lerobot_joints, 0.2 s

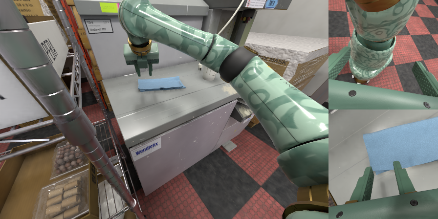R joints 124 30 -76 84 112 -127 -65, 715 -208 942, 47 -20 -86, -38 -93 1, 36. L joints 71 146 -75 136 -71 122 -173, 153 355 874, -38 -76 -53, -91 40 9, 110. Torso joints 87. Camera 271 -43 1123, 67 -39 -63, -51 -86 0
{"right_j1.pos": 124.3, "right_j2.pos": 30.1, "right_j3.pos": -76.2, "right_j4.pos": 83.6, "right_j5.pos": 111.7, "right_j6.pos": -126.9, "right_j7.pos": -65.5, "right_grip.pos": 33, "left_j1.pos": 70.7, "left_j2.pos": 145.6, "left_j3.pos": -75.0, "left_j4.pos": 136.1, "left_j5.pos": -70.9, "left_j6.pos": 121.8, "left_j7.pos": -172.5, "left_grip.pos": 100, "t1.pos": 87.5}

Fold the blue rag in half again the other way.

{"right_j1.pos": 127.1, "right_j2.pos": 39.3, "right_j3.pos": -76.4, "right_j4.pos": 92.3, "right_j5.pos": 118.2, "right_j6.pos": -130.0, "right_j7.pos": -63.7, "right_grip.pos": 33, "left_j1.pos": 70.7, "left_j2.pos": 145.7, "left_j3.pos": -75.0, "left_j4.pos": 136.1, "left_j5.pos": -70.9, "left_j6.pos": 121.8, "left_j7.pos": -172.5, "left_grip.pos": 100, "t1.pos": 87.4}
